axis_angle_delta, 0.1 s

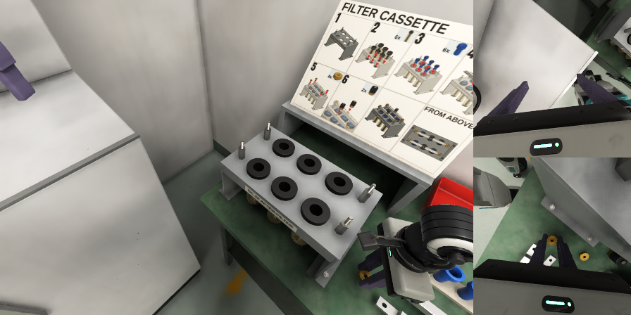R 280 -288 39, 0 0 -100, 98 -21 0, 25. L 399 389 428, 0 0 -100, 0 -100 0, 128. Base. Head 3 49. Camera 147 4 592, 65 4 -76, 5 -100 0

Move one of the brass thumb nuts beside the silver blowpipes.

right position: 0.0 -0.1 -0.4; rotation: -0.87 0.41 0.29 0.1; gripper: 0.0
left position: 0.0 0.0 0.0
base: 0.0 0.0 0.0
head: 0.2 0.1
